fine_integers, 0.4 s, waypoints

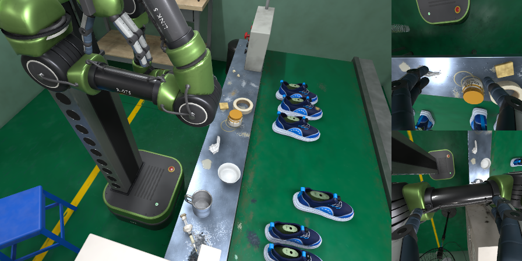R 262 -217 1399, 0 0 -100, 100 0 0, 126, tips 0 -75 146, 12 74 147, -12 74 147. L 398 212 877, 14 -17 -97, 16 98 -15, 102, tips 0 59 146, 12 -60 147, -12 -60 147. Camera 573 -612 1680, -19 61 -77, 96 29 -1
26246,-21672,139903,-22211,-22202,20,12610,0,-7484,14560,1151,7361,14675,-1152,7361,14675,39817,21243,87717,2211,29681,-2417,10214,0,5919,14595,1151,-6004,14704,-1152,-6005,14704

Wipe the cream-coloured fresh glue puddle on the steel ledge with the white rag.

26237,-21665,139910,-22216,-22206,10,12610,0,-7483,14560,1152,7360,14675,-1151,7360,14675,41755,15838,87938,7648,29453,-2133,9736,0,5677,14573,1151,-5766,14696,-1152,-5767,14696
